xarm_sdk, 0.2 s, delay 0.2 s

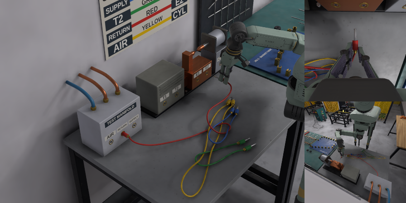R 642 -125 881, 18 1 -98, 0 -100 -1, 15. Base. Camera -281 1348 2048, 55 -58 -60, -75 -66 -4
arm.set_servo_cartesian([642.4, -124.6, 881.2, -179.2, -10.7, 0.1])
arm.set_gripper_position(104)
base.move(0.0, 0.0, 0.0)

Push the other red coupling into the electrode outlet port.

arm.set_servo_cartesian([684.1, -144.0, 860.1, -179.6, -10.9, -1.1])
arm.set_gripper_position(3)
